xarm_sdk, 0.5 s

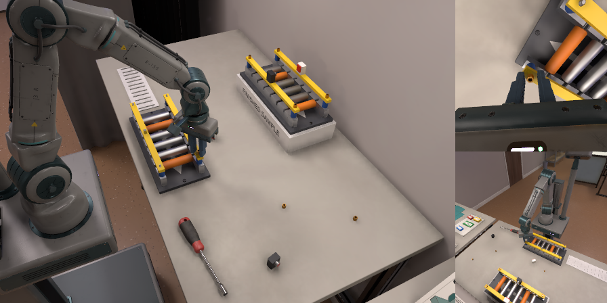R 458 -5 99, 0 -1 -100, -61 79 0, 19. Base. Camera 234 -697 843, 29 63 -72, 91 -41 1
arm.set_servo_cartesian([457.9, -5.1, 99.2, -179.8, -0.4, -142.5])
arm.set_gripper_position(148)
base.move(0.0, 0.0, 0.0)

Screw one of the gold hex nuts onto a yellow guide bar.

arm.set_servo_cartesian([459.9, -5.9, 99.2, -180.3, -0.3, -74.5])
